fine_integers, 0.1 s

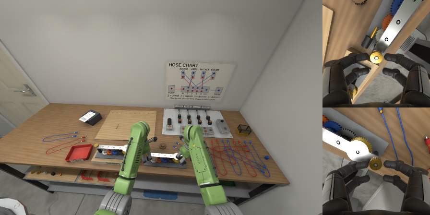R 463 -141 84, 0 0 -100, 47 -88 0, 30, tips 18 -23 131, 18 23 131, -18 22 130, -18 -23 130. L 480 120 83, 0 0 -100, -88 -47 0, 30, tips 18 23 131, 18 -23 131, -18 -23 130, -18 22 130. Base. Camera 119 3 777, 77 3 -63, 3 -100 0
46331,-14067,8385,-30455,-7691,33,3011,1812,-2293,13058,1842,2319,13051,-1843,2245,13037,-1842,-2274,13036,48000,12036,8342,-26919,16136,51,3044,1831,2320,13081,1842,-2323,13057,-1842,-2284,13028,-1842,2239,13000,0,0,0

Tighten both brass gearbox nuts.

46338,-13992,8334,-30499,-7575,-88,2060,1812,-1800,13058,1842,1800,13050,-1842,1747,13036,-1842,-1776,13036,47974,12035,8358,-26903,16164,46,2010,1831,1749,13081,1842,-1807,13057,-1842,-1785,13028,-1842,1782,13058,4,7,4
